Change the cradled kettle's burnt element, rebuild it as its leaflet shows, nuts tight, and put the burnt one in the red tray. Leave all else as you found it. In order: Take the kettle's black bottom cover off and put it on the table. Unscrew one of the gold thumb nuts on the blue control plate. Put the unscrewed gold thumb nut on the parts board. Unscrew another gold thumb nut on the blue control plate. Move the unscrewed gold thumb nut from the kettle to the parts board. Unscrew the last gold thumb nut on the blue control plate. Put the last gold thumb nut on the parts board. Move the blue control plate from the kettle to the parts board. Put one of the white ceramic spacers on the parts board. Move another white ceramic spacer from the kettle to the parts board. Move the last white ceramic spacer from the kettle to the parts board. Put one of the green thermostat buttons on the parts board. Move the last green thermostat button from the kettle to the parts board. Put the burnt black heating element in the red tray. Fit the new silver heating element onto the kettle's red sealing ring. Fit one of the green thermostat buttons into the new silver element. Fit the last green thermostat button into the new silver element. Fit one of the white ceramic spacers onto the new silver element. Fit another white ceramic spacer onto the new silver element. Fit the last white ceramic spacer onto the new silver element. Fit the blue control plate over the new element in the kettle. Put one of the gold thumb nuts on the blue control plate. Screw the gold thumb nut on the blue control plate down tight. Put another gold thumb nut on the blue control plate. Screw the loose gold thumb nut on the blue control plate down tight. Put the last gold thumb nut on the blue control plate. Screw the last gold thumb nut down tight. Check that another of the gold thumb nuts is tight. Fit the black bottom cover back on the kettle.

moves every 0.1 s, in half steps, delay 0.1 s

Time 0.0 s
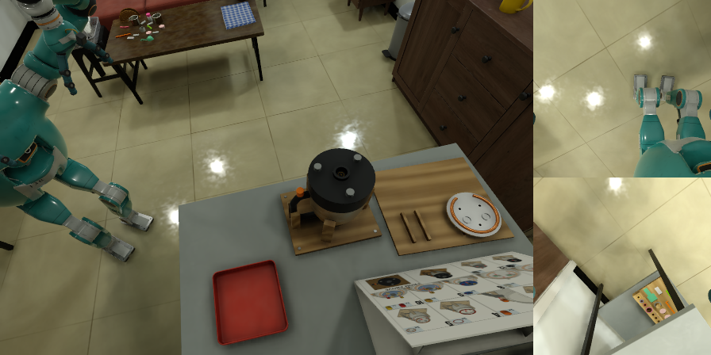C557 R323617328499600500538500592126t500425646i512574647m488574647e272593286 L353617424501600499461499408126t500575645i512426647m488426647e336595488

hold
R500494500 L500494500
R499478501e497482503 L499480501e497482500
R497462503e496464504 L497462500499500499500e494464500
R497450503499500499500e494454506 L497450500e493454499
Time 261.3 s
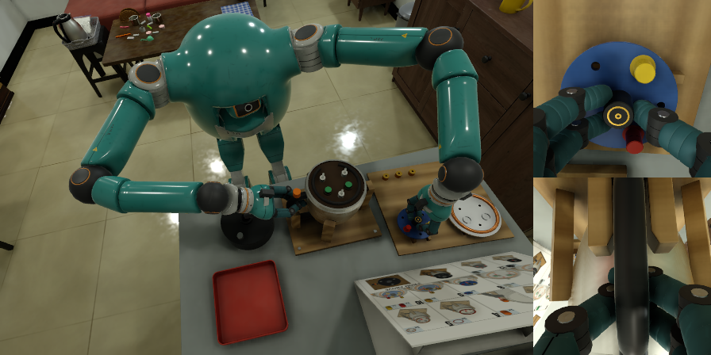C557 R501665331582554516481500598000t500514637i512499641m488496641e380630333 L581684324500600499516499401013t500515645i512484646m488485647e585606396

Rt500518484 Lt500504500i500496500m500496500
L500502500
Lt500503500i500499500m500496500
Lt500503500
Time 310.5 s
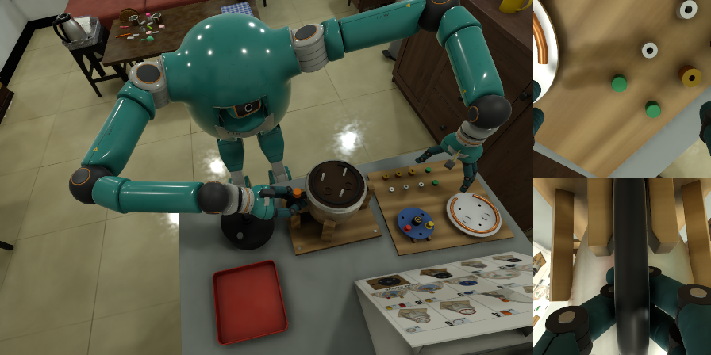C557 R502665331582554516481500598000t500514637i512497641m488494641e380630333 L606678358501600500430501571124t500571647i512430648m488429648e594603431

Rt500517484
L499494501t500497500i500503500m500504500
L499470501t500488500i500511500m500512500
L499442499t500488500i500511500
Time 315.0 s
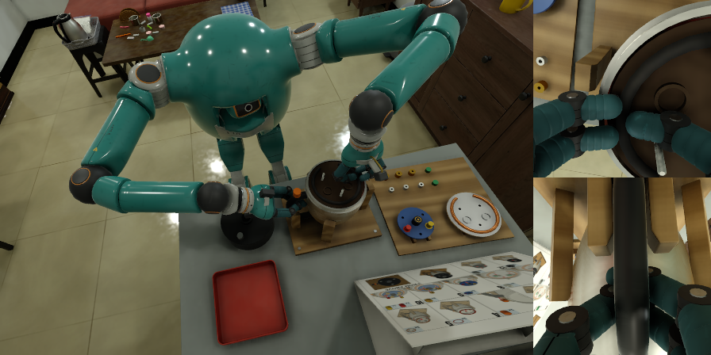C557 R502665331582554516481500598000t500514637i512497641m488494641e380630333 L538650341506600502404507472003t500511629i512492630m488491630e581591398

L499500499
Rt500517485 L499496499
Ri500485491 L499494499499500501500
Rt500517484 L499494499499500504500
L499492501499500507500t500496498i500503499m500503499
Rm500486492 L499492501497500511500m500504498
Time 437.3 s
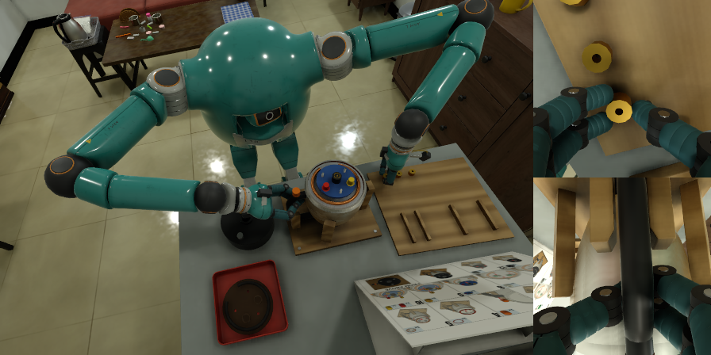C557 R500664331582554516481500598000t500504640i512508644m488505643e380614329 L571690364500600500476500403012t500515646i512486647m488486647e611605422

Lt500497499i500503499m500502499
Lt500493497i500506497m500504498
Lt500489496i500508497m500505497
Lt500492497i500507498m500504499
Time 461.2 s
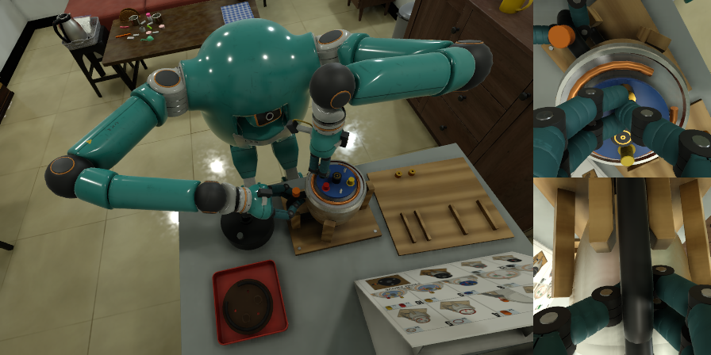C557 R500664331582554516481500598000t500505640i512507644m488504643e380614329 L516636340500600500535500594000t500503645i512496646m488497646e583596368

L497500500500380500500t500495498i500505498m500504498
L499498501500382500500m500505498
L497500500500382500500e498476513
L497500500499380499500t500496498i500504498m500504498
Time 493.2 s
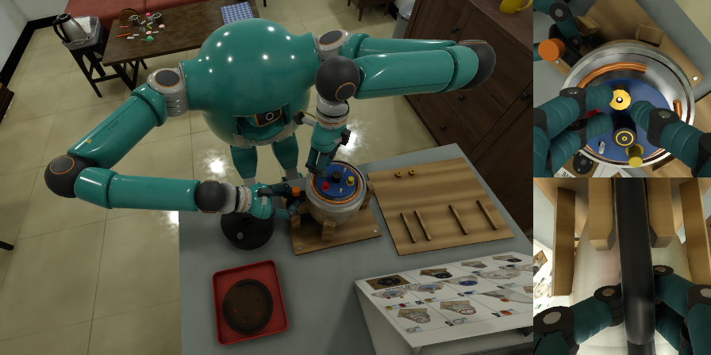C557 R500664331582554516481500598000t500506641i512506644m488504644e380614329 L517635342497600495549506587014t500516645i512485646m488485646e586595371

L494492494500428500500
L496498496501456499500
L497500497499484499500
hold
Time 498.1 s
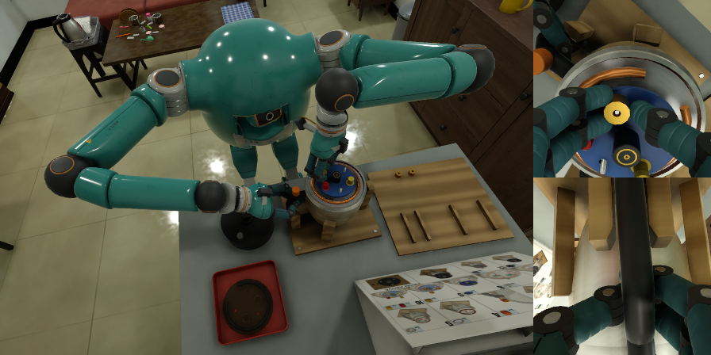C557 R500664331582554516481500598000t500506641i512506644m488504644e380614329 L517642342497600496568505573011t500514645i512485646m488486646e587600370

L496488501
L496480501m500500499
L497476500500494500500t500500499i500500499
L497478500501464499500
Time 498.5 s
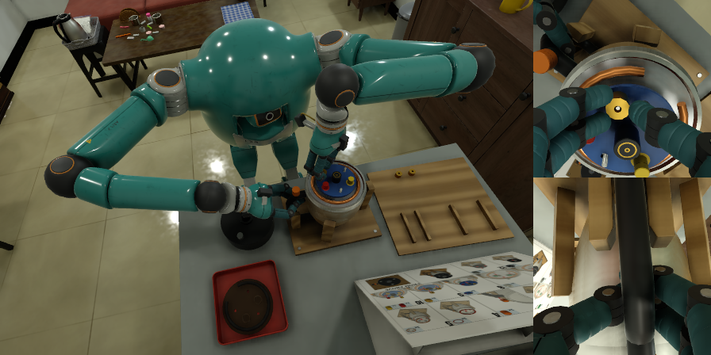C557 R500664331582554516481500598000t500506641i512506644m488504644e380614329 L517638342496600496567505574011t500513644i512485646m488485646e586598370

L497480497501430499500t500502500i500499500m500499500e491470506
L496484496500414500500t500503501m500499501e494470508
L496486493499418499500t500503501i500499501e491472506
L496492496499448499500t500503501i500499501m500499501e492486500
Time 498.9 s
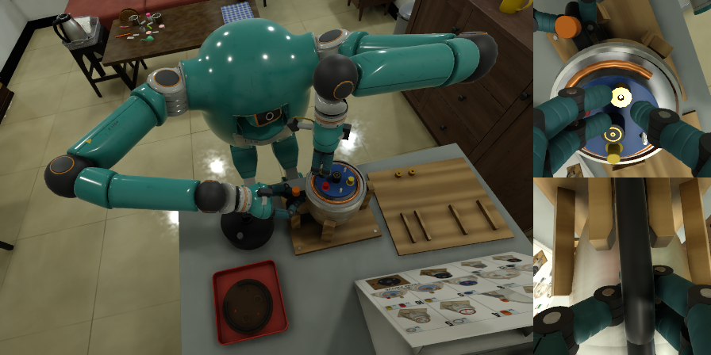C557 R500664331582554516481500598000t500506641i512506644m488504643e380614329 L517634341499600495517505598014t500516645i512485646m488484646e585592371

L496496499500482500500
hold
hold
L497516503
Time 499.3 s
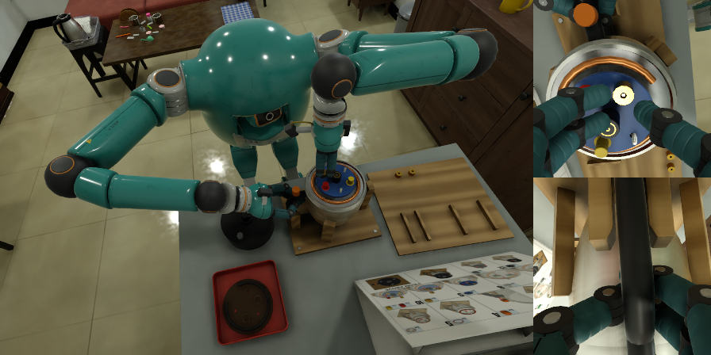C557 R500664331582554516481500598000t500506641i512506644m488504644e380614329 L516634341499600495509505599016t500517645i512484647m488484647e584592371

L497532506
L499536504
L499530501
L497518500
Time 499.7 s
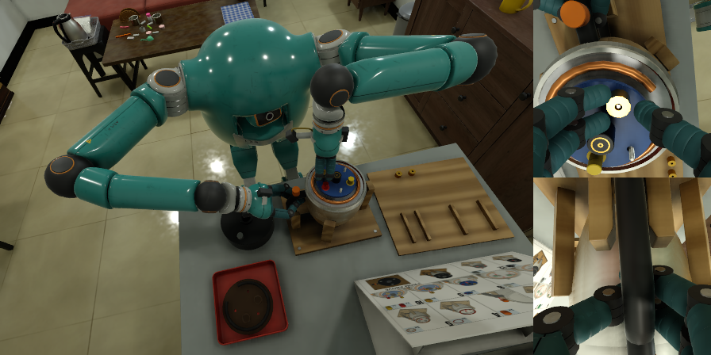C557 R500664331582554516481500598000t500506641i512506644m488504644e380614329 L516641342499600495509505599017t500517645i512484647m488484647e586595370

hold
L497502500
Lt500497500i500504500m500504500
Lt500496500i500505500m500505500
Li500502500m500499500
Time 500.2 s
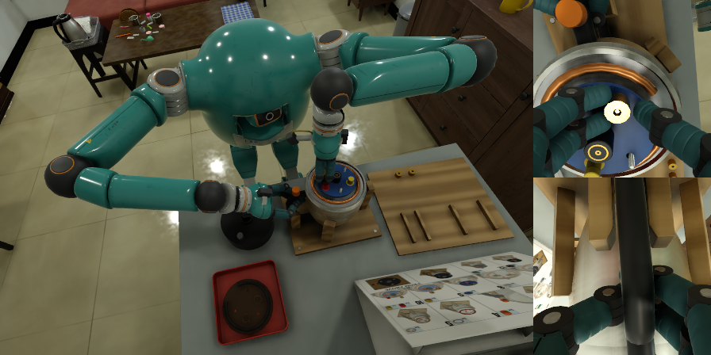C557 R500664331582554516481500598000t500506641i512506644m488504643e380614329 L516641342499600495509505599013t500515645i512485647m488486647e586595370

Lt500496501i500499500m500499500
Lt500496498i500505498m500505498
Lt500491496i500510496m500511496
Lt500488494i500514495m500515495
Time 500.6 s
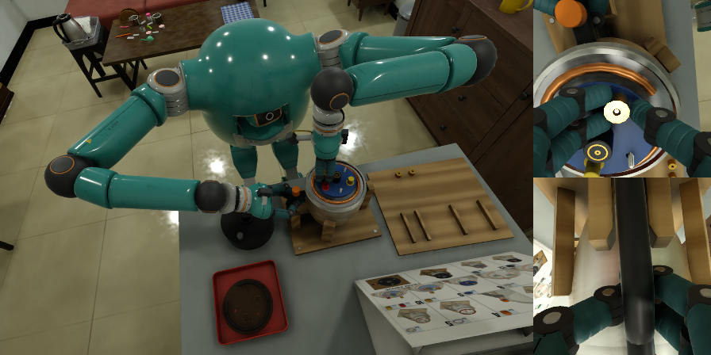C557 R500664331582554516481500598000t500506641i512506644m488504643e380614329 L516641342499600495509505599011t500513645i512485647m488486647e586595370

Lm500512495
Rm500475484 Lt500488495m500511496
Lt500488494
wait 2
Lt500479489i500519492m500518492
L494500500499504499500t500467478i500529485m500527485
L494500500499518499500t500466477i500530484m500528485
L494500500500534500500m500528484
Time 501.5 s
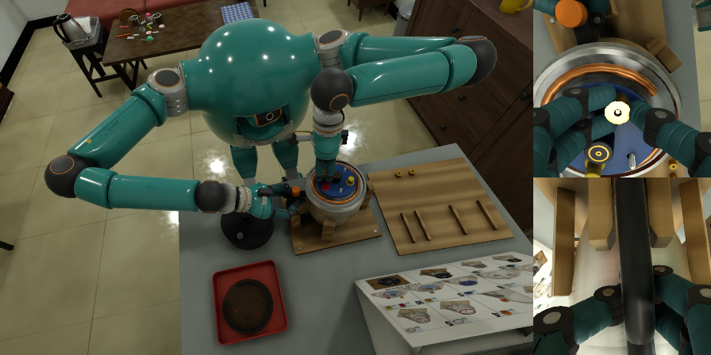C557 R500664331582554516481500598000t500506641i512506644m488504643e380614329 L516642342500600494512506599006t500512644i512488646m488490646e586596370

L494500503501542501500e503506500
L494500503501544501500m500526485
L493500504503544500500i500530483m500524486
L493500504503542500500
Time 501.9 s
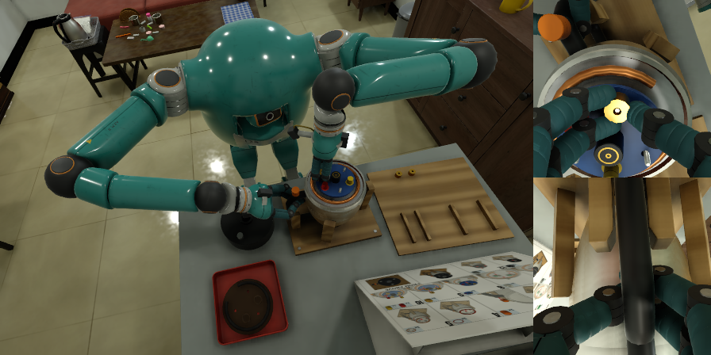C557 R500664331582554516481500598000t500506641i512506644m488504643e380614329 L517642342498600494537506593003t500511643i512487646m488493645e587597370

L493500504503528500500
Lt500469479i500532482m500521488
hold
hold
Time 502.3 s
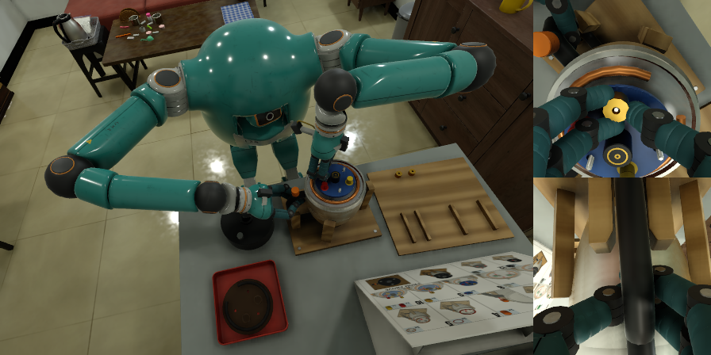C557 R500664331582554516481500598000t500506641i512506644m488504643e380614329 L517642342497600495554506584002t500510643i512486646m488495644e587598370

L496500504
L497500503500504500500t500475486i500526488m500515492
Lt500491496i500509497m500505498
Lt500501500i500499500m500499500
Lt500502500i500498500m500497500
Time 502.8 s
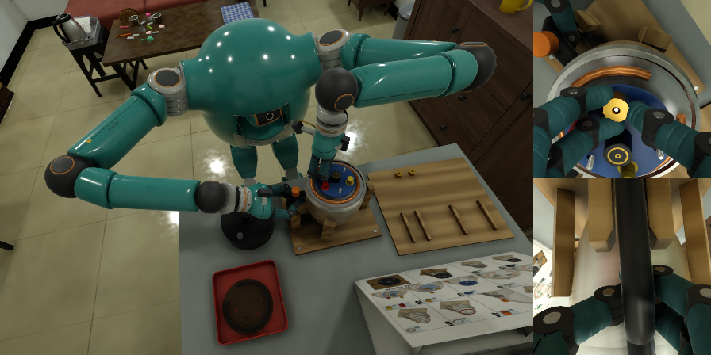C557 R500664331582554516481500598000t500506641i512506644m488504643e380614329 L517642342497600495554506584004t500511643i512485646m488495645e587599370

hold
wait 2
L494494503
L493488501
L493480501i500502500
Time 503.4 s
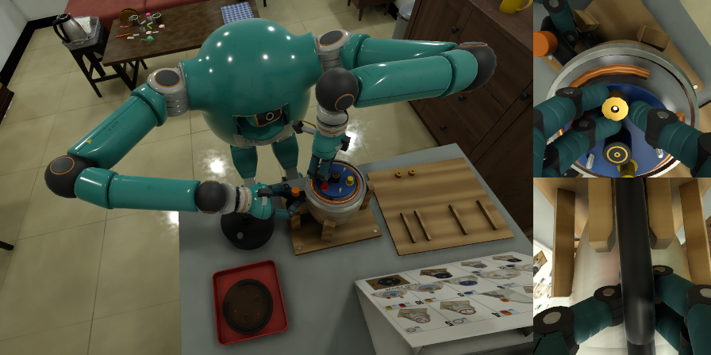C557 R500664331582554516481500598000t500506641i512506644m488504643e380614329 L517641342497600495555505584008t500513643i512482647m488492645e587599370

L493474501500496500500m500499500e496480504
L493474501500474500500
L494476500500448500500t500499500
L496480496500436500500t500502501m500495501
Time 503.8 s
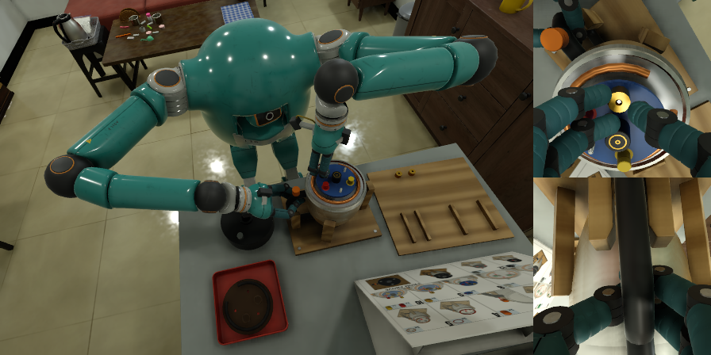C557 R500664331583554516481500598000t500506641i512506644m488504643e380614329 L517636342498600495537505593008t500513643i512484646m488491645e586594371

L496486493500440500500t500503501i500499500m500494501
L497492494501462499500t500504501m500494501
Lt500503501m500496501
hold
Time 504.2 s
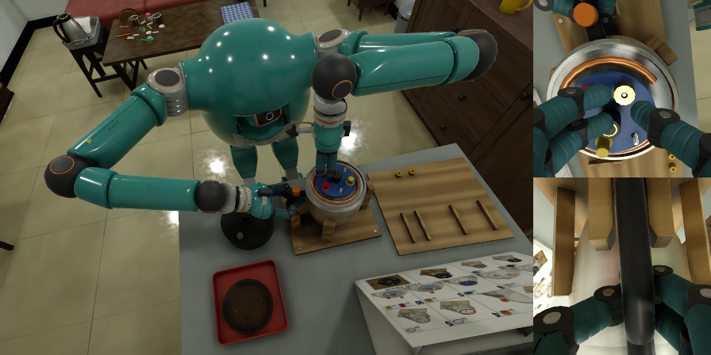C557 R500664331582554516481500598000t500506641i512506644m488504643e380614329 L516634341499600495509505599014t500515644i512484647m488486646e584592371

Lt500502501m500498501
L497502500
L496516504497500500500
L496530507e504502504
L496534504e503508500
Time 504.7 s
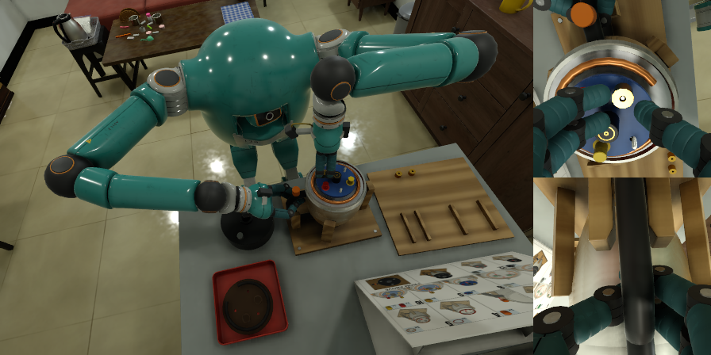C557 R501664331582554516481500598000t500506641i512506644m488504643e380614329 L516637342500600494509506599017t500518645i512483647m488484647e585593371

L496530501e503512497
L496520501
hold
hold
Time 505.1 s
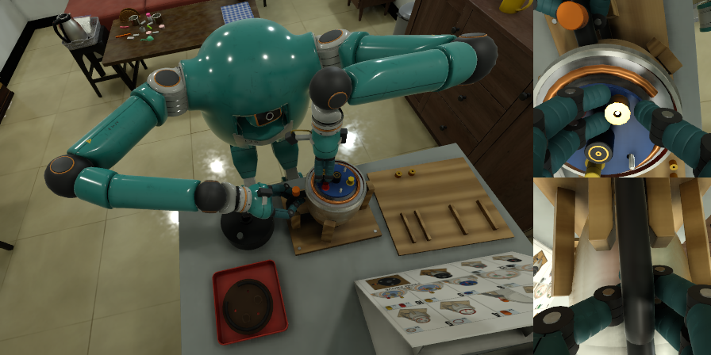C557 R501664331582554516481500598000t500506641i512506644m488504643e380614329 L516641342499600494509506599017t500518645i512483647m488484647e586594371

Lt500496500i500504500
Li500505500
Lt500495500i500505500
Lt500495500i500501500
Lt500499500i500501500m500501500
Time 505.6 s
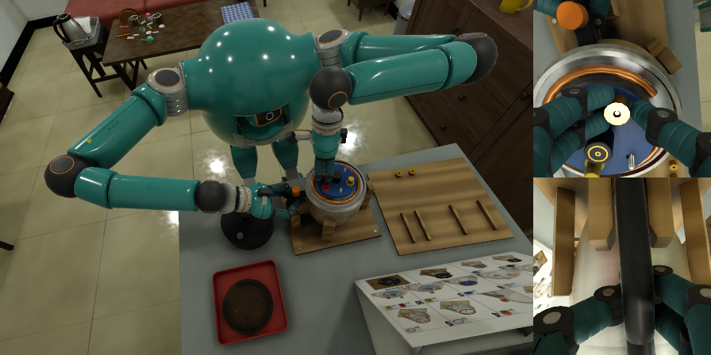C557 R501664331582554516481500598000t500506641i512506644m488504643e380614329 L516641342499600494509506599011t500513646i512486647m488483647e586594371

Lt500495498i500505498m500505498
Lt500490495i500510496m500510496
Lt500486493i500513494m500512495
Li500510496
Lm500512496
hold
